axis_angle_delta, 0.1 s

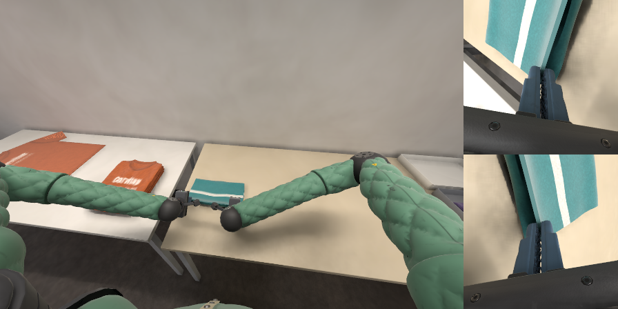R 557 51 47, 68 1 -73, 73 1 68, 4. L 561 292 47, 68 0 -73, -73 0 -68, 4. Base. Camera 146 16 745, 75 10 -66, 13 -99 0

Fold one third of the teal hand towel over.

right position: -0.1 0.0 -0.2; gripper: 0.8
left position: -0.2 0.1 -0.2; rotation: -0.74 0.67 0.04 0.1; gripper: 0.8
base: 0.0 0.0 0.0
